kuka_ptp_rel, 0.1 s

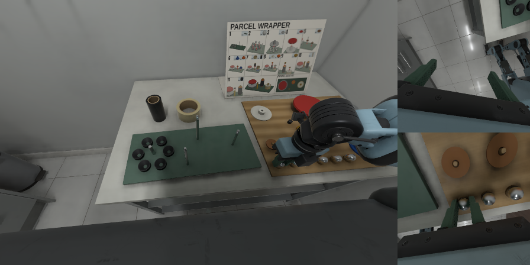R joints 112 71 -90 137 -98 87 -114, 358 -289 27, 0 0 -100, 0 -100 0, 24. L joints 40 95 29 128 -61 115 -163, 304 408 260, 0 0 -100, -48 -88 0, 110. Torso joints 349. Base. Head -5 54. Camera 206 -6 439, 58 -5 -81, -8 -100 0

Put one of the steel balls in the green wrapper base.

R: PTP_REL {A1 1.25, A2 -0.19, A3 1.28, A4 0.02, A5 2.08, A6 1.39, A7 0.11}
R: GRIP(19.2)
